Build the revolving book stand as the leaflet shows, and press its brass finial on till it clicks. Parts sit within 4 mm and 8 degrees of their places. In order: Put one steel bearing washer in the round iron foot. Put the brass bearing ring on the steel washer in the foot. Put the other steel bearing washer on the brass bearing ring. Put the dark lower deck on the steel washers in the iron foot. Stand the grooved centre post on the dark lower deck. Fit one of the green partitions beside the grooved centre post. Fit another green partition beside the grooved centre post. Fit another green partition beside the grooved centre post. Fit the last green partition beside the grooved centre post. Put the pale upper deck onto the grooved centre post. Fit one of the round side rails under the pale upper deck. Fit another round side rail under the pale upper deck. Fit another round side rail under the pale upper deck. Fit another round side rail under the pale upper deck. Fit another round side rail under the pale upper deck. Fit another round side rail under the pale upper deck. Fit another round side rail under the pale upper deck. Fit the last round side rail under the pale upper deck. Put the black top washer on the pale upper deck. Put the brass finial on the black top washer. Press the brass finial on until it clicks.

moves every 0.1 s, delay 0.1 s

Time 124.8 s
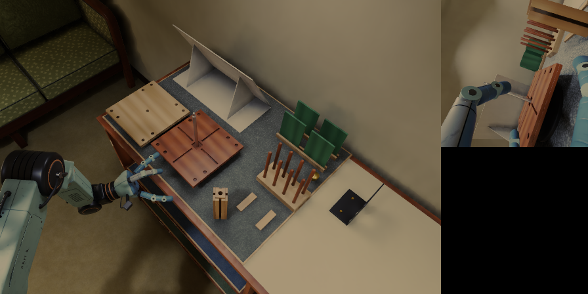C557 R450735375595481524512595529118t500486645i581547641m419547640e393663336

R511485491517526508500
R511486491517525508500
R511487492518524507500
R511487492519524507500
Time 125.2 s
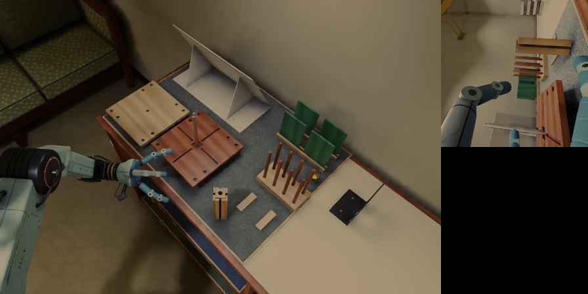C557 R455729370598492483515587546118t500486645i581547641m419547640e394659335

R511487492520523506500
R512487492520523506500
R512488492520523505500
R512488492521522505500
